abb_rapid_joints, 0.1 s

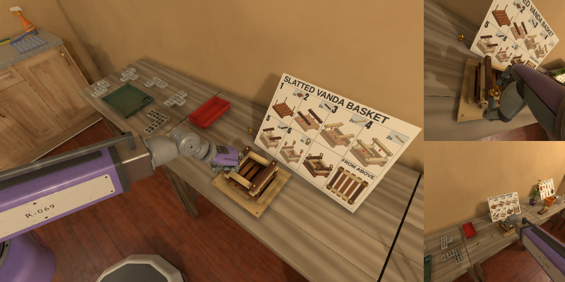R joints 24 77 44 -13 -42 21, 609 -268 878, -1 0 -100, 78 -63 -1, 17, tips 17 23 104, 17 72 105, 6 36 87, -9 31 78, -18 32 70. Torso joints 697. Base. Camera 262 -527 1485, 51 45 -73, 54 -83 -14
MoveAbsJ [24.3,77.1,43.5,-13.2,-42.5,21.5], vmax, fine, tool0;
g_MoveTo 16.8;
Set_thumb [17.1,22.6,104.1];
Set_index [17.0,72.2,105.2];
Set_middle [6.2,36.4,86.8];
Set_ring [-8.9,31.5,78.0];
Set_little [-18.1,31.8,70.0];
Set_torso [696.9];
Set_base [0.0,0.0,0.0];

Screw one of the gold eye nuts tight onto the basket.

MoveAbsJ [29.7,77.2,49.5,12.9,-42.0,-21.1], vmax, fine, tool0;
g_MoveTo 17.1;
Set_thumb [17.6,22.3,104.2];
Set_index [16.5,72.4,104.8];
Set_middle [5.9,36.7,86.8];
Set_ring [-9.1,31.4,77.5];
Set_little [-17.5,32.1,70.6];
Set_base [-0.1,0.0,0.0];
